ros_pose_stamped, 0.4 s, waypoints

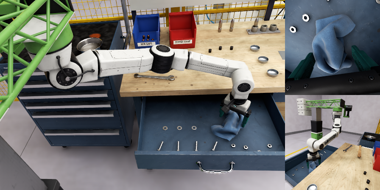R 443 -632 810, 0 0 -100, 58 82 0, 94. Camera -238 -356 1629, 72 13 -69, 7 -99 -11
pose: {position: {x: 0.4431, y: -0.6320, z: 0.8100}, orientation: {x: 0.304, y: 0.953, z: 0.001, w: 0.002}}
gripper: {position: 0.0939}

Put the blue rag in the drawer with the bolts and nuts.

pose: {position: {x: 0.4440, y: -0.6214, z: 0.9593}, orientation: {x: 0.304, y: 0.953, z: 0.001, w: 0.001}}
